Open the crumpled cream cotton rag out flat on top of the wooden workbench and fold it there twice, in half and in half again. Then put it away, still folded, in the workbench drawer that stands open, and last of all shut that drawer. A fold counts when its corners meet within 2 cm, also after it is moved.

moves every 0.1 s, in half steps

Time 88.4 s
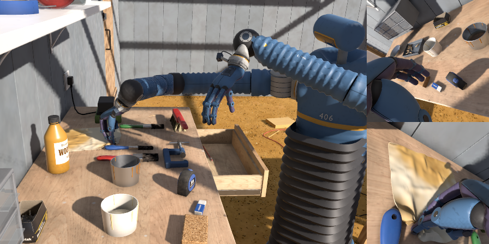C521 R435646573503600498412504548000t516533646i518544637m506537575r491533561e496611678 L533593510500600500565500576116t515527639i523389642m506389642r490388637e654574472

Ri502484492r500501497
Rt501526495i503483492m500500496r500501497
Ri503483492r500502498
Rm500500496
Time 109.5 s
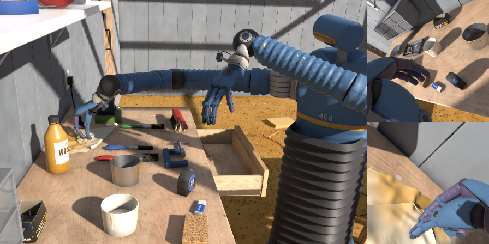C521 R407645583497600500400497500003t516526645i515551642m506536580r491532570e498607688 L532593510500600500565500576116t515527639i523389642m506389642r490388637e654574472

R500500500499498498500t499503499
R498498501t499502500i500505500
R496498499499500498500t499503500
R494498500501502497500t498500500i499505500
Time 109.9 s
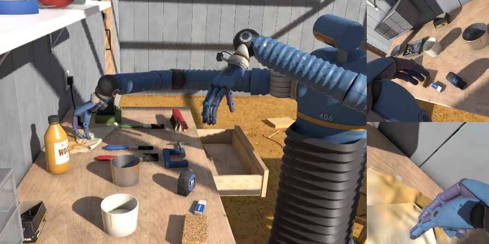C521 R406645582499600500400499500005t516525644i515555642m506535580r491532570e498607688 L533593510500600500565500576116t515527639i523389642m506389642r490388637e654574472

R494498502501500497500
R496498499499500498500t498498500i500504500
R496498501499500498500t498498500i500504500
R496498499t498498500
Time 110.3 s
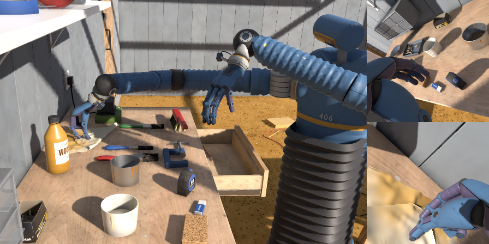C521 R405645583501600500400501500010t515522644i515560642m506535581r491532570e497607686 L533593510500600500565500576116t515527639i523389642m506389642r490388637e654574472

R496498499t498496500i500504500
R497498499500500500500
R498498501t498495500i500505500
R496498501i500503500
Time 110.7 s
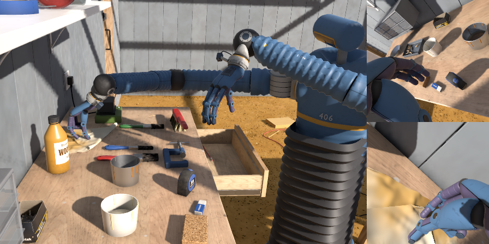C521 R403645583501600500400501500016t515518644i515564642m506534581r491532570e497607685 L533593510500600500565500576116t515527639i523389642m506389642r490388637e654574472

R496498499t498493499i500505500
R496498499t498496499i500503500
Rt498493499i500505500
R498496501
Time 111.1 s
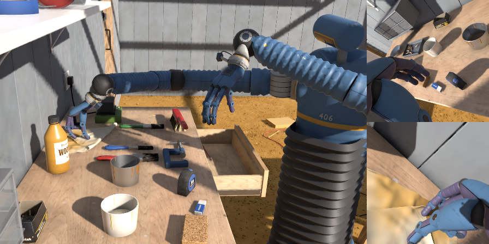C521 R402645583501600500400501500022t515514644i515568642m506534581r491532570e497607684 L533593510500600500565500576116t515527639i523389642m506389642r490388637e654574472

R496498501t498490499i499507500
R496498499t498493499i500503500
R498498501501500502500t498491499i500506500
R498496501i500504500
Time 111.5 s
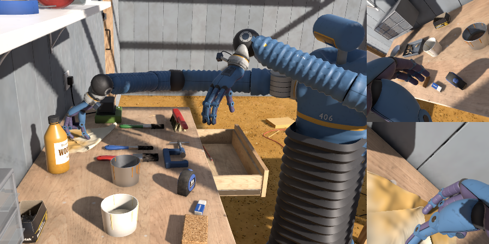C521 R401646583501600500400501499032t514507644i515574642m506534581r491532570e497607683 L533593510500600500565500576116t515527639i523389642m506389642r490388637e654574472

R498498501499500503500t499490498i500507500
R497496499499500504500t499494499i500503500
R498496501t500492498i500504500
Ri500503500
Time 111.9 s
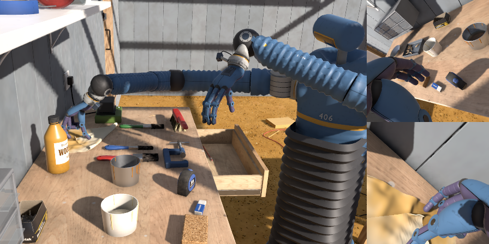C521 R400646583499600500400499500042t514499643i515579642m506534581r491532570e497607683 L533593510500600500565500576116t515527639i523389642m506389642r490388637e654574472

R500496500t500495499
R502486499t500497499
R504468501t501502501i500496500m500500499
R509452508499494504500t501513503i501488499m500500497r500500498e499486504
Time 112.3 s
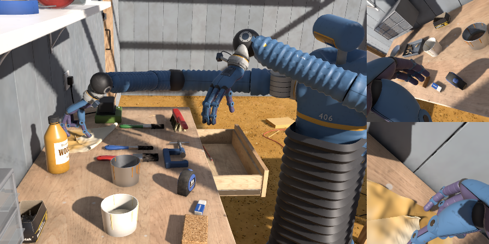C521 R400642583499600500400499499043t515498643i515579642m506534580r491532570e497607683 L532593510500600500565500576116t515527639i523389642m506389642r490388637e654574472

R516444516499486511500t501524504i501478496m500500496r500500496
R522452529499478515500t500500499i500501500m500500501r500500501 L504496501
R528466533497472518500t499495498i499505501
R526478534497472516500t499495498i499506502
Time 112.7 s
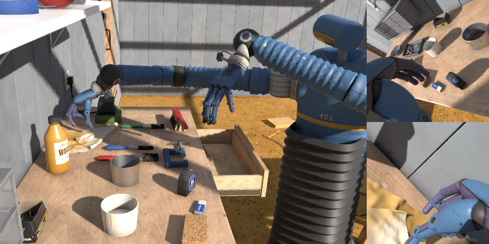C521 R403634588488599498402487482035t515504643i515574642m506535579r491531570e499605695 L533593510500600500565500576116t515527639i523389642m506389642r490388637e654574472

R521484525498478513500t500504501i500498501
R513490515499486509500t500505501
Rt499505500
L504496499
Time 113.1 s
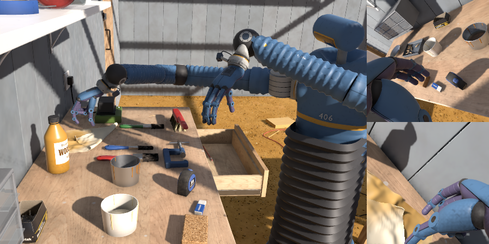C521 R405633591483598496405482474029t516509644i515571642m506535580r491532571e502605703 L533593510500600500565500576116t515527639i523389642m506389642r490388637e654574472

Rt499502500i500497499
R503494501t499503501i500496499m500499497r500500497
R501496502500502500500t499503500i500497500m500499501r501500500
R494496502499508503500t499507500i500495500r500500501
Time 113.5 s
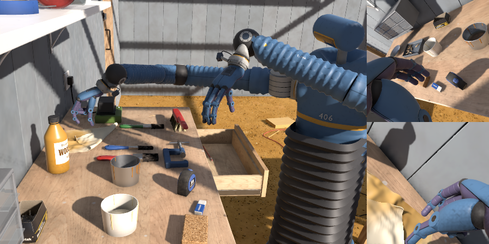C521 R404633591483598496405482475025t516511644i515567642m506535579r492531570e502605704 L533593510500600500565500576116t515527639i523389642m506389642r490388637e654574471

R483498506500516506500t499509500i500493501 L503498501
R473500509499524511500t499512500i500490500
R466502513500528513500t499511500i500496500
R463504514501530515500t499505500i500496500
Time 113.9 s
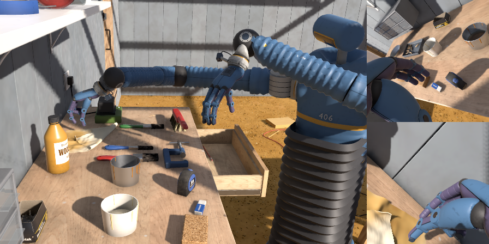C521 R397634594475597499403475493010t516522645i515559642m506535580r491532571e501606700 L532593510500600500565500576116t515527639i523389642m506389642r490388637e654574472

R463502514501532515500t499505500e488502462
R463502514501532515500t499503500i500496499m501499499r500500499
R464504514501530515500t499501500i500498500m501499500
R470512512500526513500i500499500
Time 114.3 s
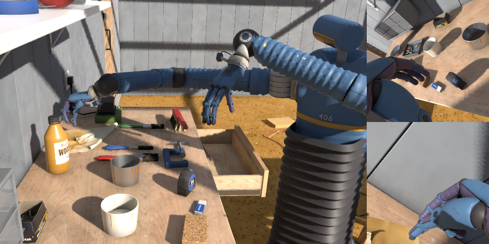C521 R388636597466594505407466514007t517524645i515557642m507535580r491532570e499606694 L532593510500600500565500576116t515527639i523389642m506389642r490388637e654575472

R479520507501520508500t499503500i500496499m500499498r500500498
R490530503t498501500i499500500m500499500r500500501 L504496501
R498532501501504504500i500499500r500500501
R503526501t499503499i500498499m500499499r500500499
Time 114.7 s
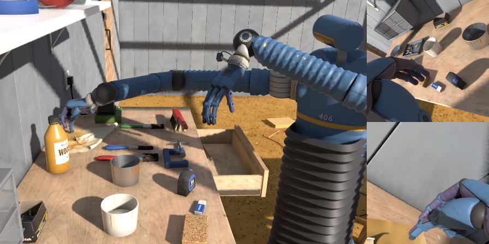C521 R386643598464593508410463521007t517524645i515556642m506535580r491532571e498609691 L533593510500600500565500576116t515527639i523389642m506389642r490388637e654575471

R499512503m500500497r500500496
R492502507i500496499m500500496
R483498512t498500500i500503501m500499501r500500502
R472498517t497498500m500499502
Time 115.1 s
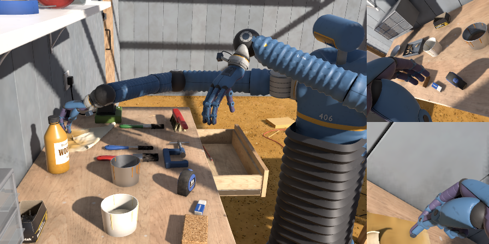C521 R383644599464593508410463521003t517527644i516555642m506535578r491531569e498610691 L533593510500600500565500576116t515527639i523389642m506389642r490388637e654575471

R468496519
R474498517t497499500m500499501
R487490511t497496500i499504500m500499501
R496474506500500500500e499490492
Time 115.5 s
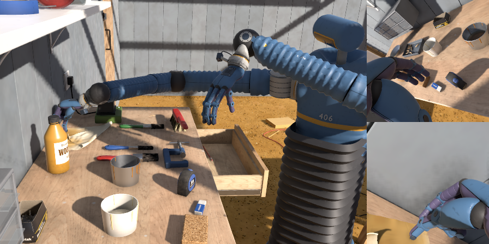C521 R378644602464593508409463521008t515524644i515558642m506535580r491532570e498610689 L533593510500600500565500576116t515527639i523389642m506389642r490388637e654575472

R506454500499496498500t497496500
R520438496499492496500t499495500i500505500
R535442491499486490500t500494500i500506500
R550454486499480484500
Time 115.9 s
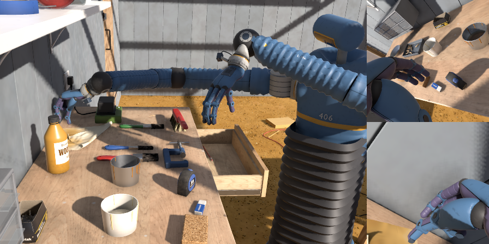C521 R383633601469595505406468514016t516519645i515565642m506534580r491532570e499606692 L533593510500600500565500576116t515527639i523389642m506389642r490388637e654574471

R556464484498476482500
R558472483498474482500t499499500
R552476485499476484500
R539480490498482488500
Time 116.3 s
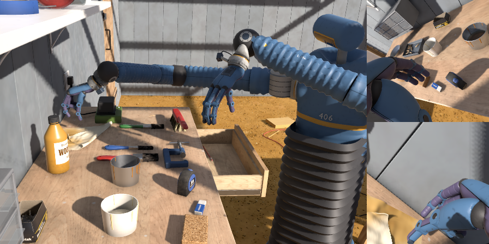C521 R394629597480598500402480497017t516518645i515566642m506534580r491532570e500604697 L533593510500600500565500576116t515527639i523389642m506389642r490388637e654574471

R522486495499490492500
R511492496
hold
Rt499499499m500501501
hold
R503494501
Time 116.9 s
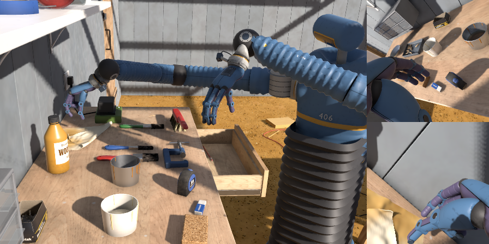C521 R396628596482598499402482494017t516519644i515566642m506534580r491532570e500604698 L533593510500600500565500576116t515527639i523389642m506389642r490388637e654574471

R502496499t499501499i500498500
R494506487498502494500i500499500
R486516471498506488500t499504500i500496499m501500498r500500498e483498442
R475532456501508483500t499499499i500499500m501500501r500499500
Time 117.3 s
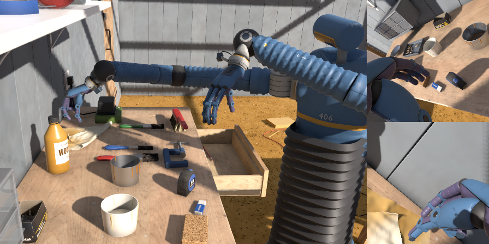C521 R394631592488599499401488497012t516523644i515564642m506535580r491532569e499604693 L533593510500600500565500576116t515527639i523389642m506389642r490388637e654574471

R471542449501510483500i500498500r500500501
R479550463500508487500r500500501
R493546483500504494500m500500501
R499534498i500499500 L505494503
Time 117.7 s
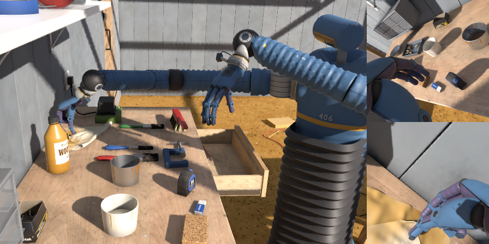C521 R390642586497600500400497501011t517523644i515563642m506535580r491531570e496606680 L532593510500600500565500576116t515527639i523389642m506389642r490388637e654574472

R504520499
R504508499
hold
hold
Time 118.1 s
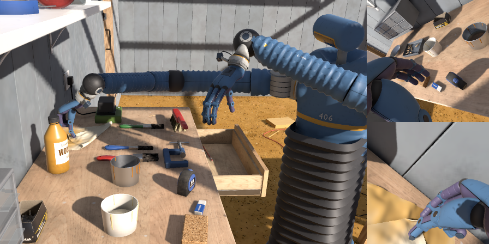C521 R390645585497600500400497501010t517523644i515563642m506535580r491531570e496607680 L533593510500600500565500576116t515527639i523389642m506389642r490388637e654574471

Rt498502499i500499500
R503494501t498505500i500495500m500499500 L503496501
Rt498505500
Rt498505500i500495500
